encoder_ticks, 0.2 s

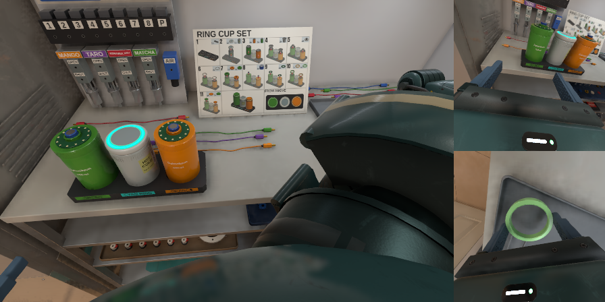R joints 95 136 -103 96 -94 80 -122, 56 -662 49, 0 0 -100, 99 -14 0, 89. L joints 48 72 -81 128 -55 -12 -62, 433 127 127, 65 -73 -18, -75 -67 0, 105. Torso joints 404. Base. Head -48 46. Camera 84 -60 484, 47 -52 -72, -74 -67 0
3125,3598,875,3137,973,2964,663,89,2594,2867,1127,3509,1419,1908,1342,105,404,0,0,2048,1505,2568

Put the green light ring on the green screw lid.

3120,3598,887,3137,979,2972,661,79,2594,2867,1127,3509,1419,1908,1342,105,404,0,0,2048,1506,2568
